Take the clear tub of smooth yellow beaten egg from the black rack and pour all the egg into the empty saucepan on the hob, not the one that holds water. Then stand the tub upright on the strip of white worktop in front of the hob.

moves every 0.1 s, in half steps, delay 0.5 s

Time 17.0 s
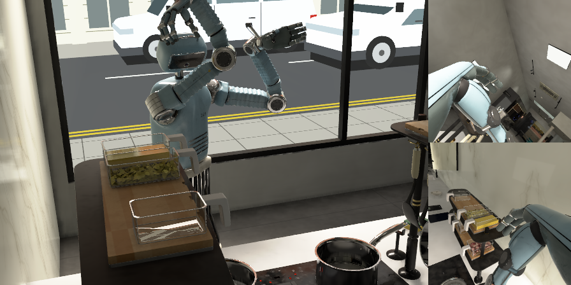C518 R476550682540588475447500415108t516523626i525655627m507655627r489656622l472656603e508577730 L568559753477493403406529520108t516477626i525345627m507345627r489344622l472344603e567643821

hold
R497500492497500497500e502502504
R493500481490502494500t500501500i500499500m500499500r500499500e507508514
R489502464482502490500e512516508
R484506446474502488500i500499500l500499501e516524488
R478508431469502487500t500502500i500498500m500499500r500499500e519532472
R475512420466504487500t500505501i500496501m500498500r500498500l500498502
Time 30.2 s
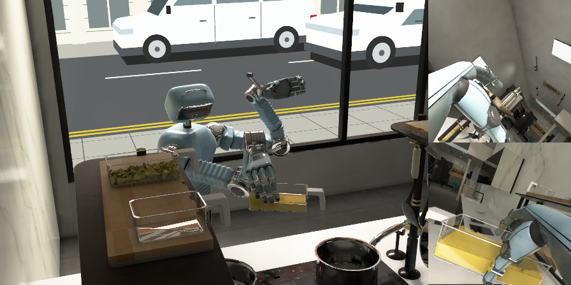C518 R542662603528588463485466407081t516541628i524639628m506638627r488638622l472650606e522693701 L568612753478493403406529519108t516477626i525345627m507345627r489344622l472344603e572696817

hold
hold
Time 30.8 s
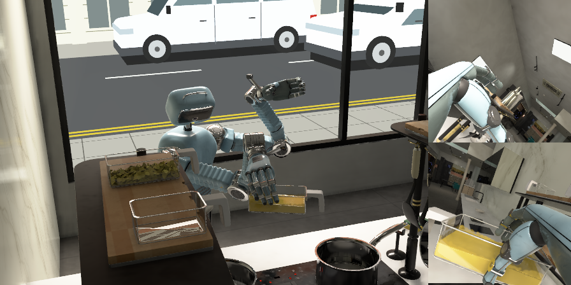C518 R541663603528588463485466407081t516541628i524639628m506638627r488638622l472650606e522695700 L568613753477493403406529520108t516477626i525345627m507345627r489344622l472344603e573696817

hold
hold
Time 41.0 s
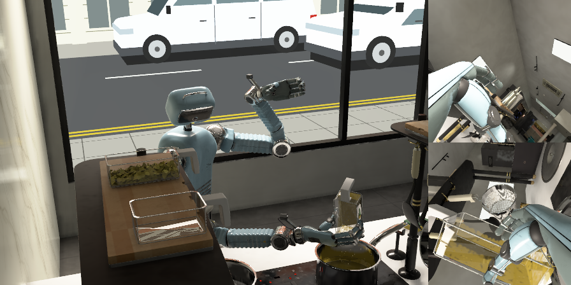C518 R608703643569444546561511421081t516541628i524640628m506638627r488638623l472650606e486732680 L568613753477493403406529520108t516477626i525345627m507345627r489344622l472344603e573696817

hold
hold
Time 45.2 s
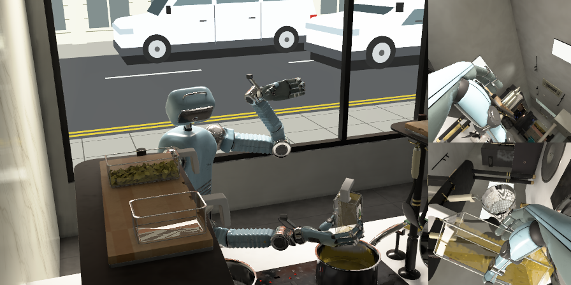C518 R608703643569444546561511421081t516542628i524640628m506639627r489639622l473650606e486732680 L568613753477493403406529520108t516477626i525345627m507345627r489344622l472344603e573696817

R502498504495500503500
R503496508489500509500
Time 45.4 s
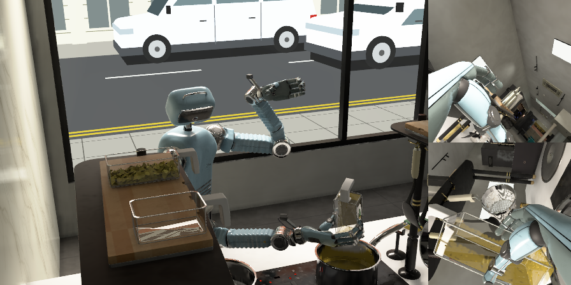C518 R608703643569444546561511421081t516542628i524640628m506639627r489639622l473650606e486732680 L568613753477493403406529520108t516477626i525345627m507345627r489344622l472344603e573696817

R504494511483500514500
R504494514476500516500
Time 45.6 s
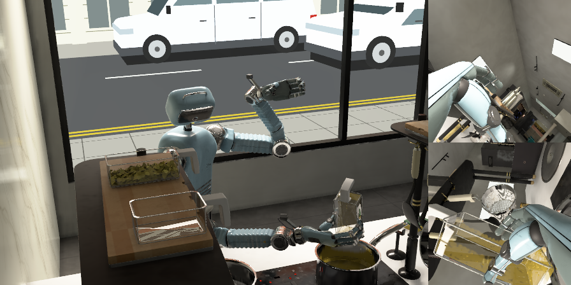C518 R608703643569444546561511421081t516542628i524640628m506639627r489639622l473650606e486732680 L568613753477493403406529520108t516477626i525345627m507345627r489344622l472344603e573696817

R505492518471502518500i500481501r500495501l499499501
R504490522472502520500
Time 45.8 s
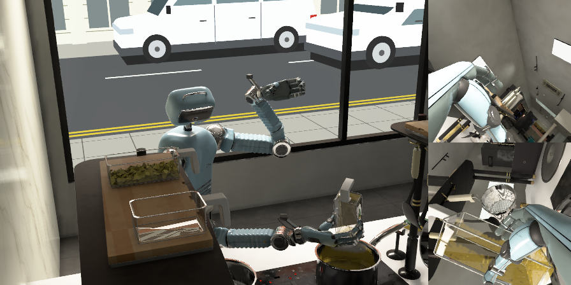C518 R608703643569444546561511421081t516542628i524640628m506639627r489639622l473650606e486732680 L568613753477493403406529520108t516477626i525345627m507345627r489344622l472344603e573696817

R502490525470502522500
R500490527469502521500
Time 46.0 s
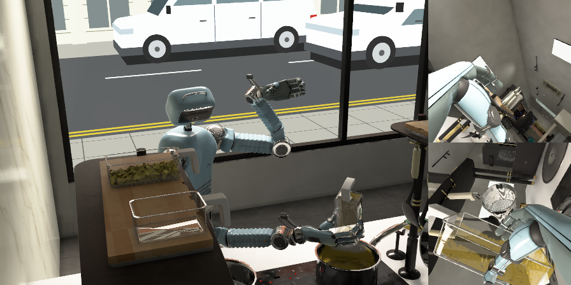C518 R609703644571448548561509421081t516542628i524640628m506639627r489639622l473650606e486731679 L568613753477493403406529520108t516477626i525345627m507345627r489344622l472344603e573696817

R499492528469502521500
R498492530470504522500
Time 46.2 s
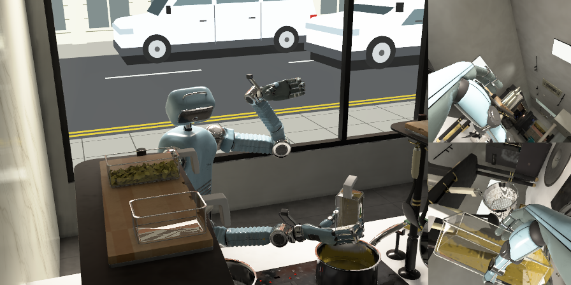C518 R610703645574457552560506420081t516542628i524640628m506639627r489639622l473650606e484730678 L568613753477493403406529520108t516477626i525345627m507345627r489344622l472344603e573696817

R496492531470504522500
R495490536470504522500e493488486
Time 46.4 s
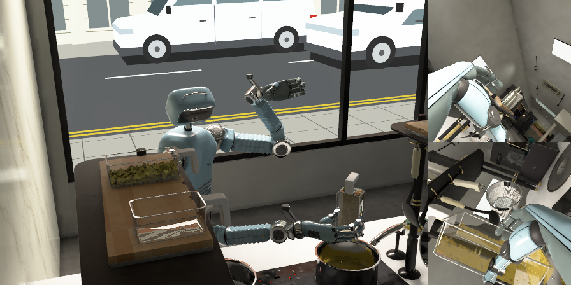C518 R610703648577469555559502419081t516542628i525640628m506639627r488639623l472651606e484730677 L568613753477493403406529520108t516477626i525345627m507345627r489344622l472344603e573696817

R494492537470504522500e493486486
R493492539470504522500e496488489
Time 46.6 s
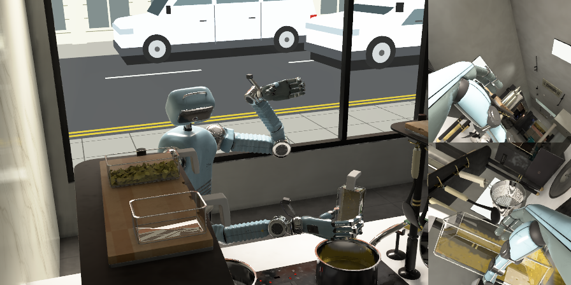C518 R611702651580482558558497419081t516542628i525640628m506639627r488639623l472651606e483729676 L568613753477493403406529520108t516477626i525345627m507345627r489344622l472344603e573697817

R492494543472506523500e501488490
R492496543473506522500e504486490
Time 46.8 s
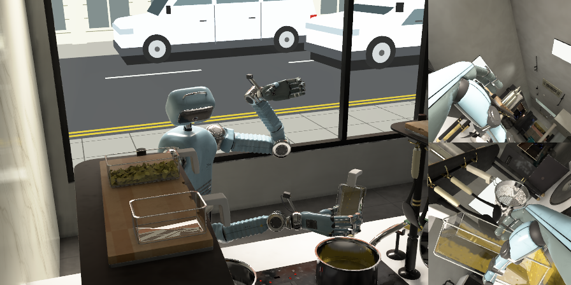C518 R611702654582495557557493418081t516542628i525640628m506639627r488639623l472651606e482729675 L568613753477493403406529520108t516477626i525345627m507345627r489344622l472344603e573697817

R490498545473506522500e507484492
R489502549472506523500
